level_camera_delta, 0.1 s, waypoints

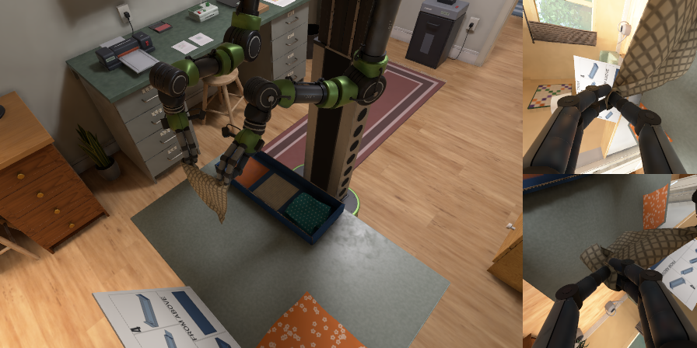R -259 674 637, 20 80 -56, 43 -59 -69, 0, tips 0 -7 146, 12 7 148, -12 6 148. L -133 622 511, -52 35 -78, 20 94 29, 0, tips 0 5 147, 12 -6 148, -12 -5 148. Base. Camera 950, -5 77 64, 100 7 0

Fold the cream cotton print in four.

R504513500485506480500t500511496i500491497m500490496 L505462491505508496501t500489495i500508497m500510496 B500500500
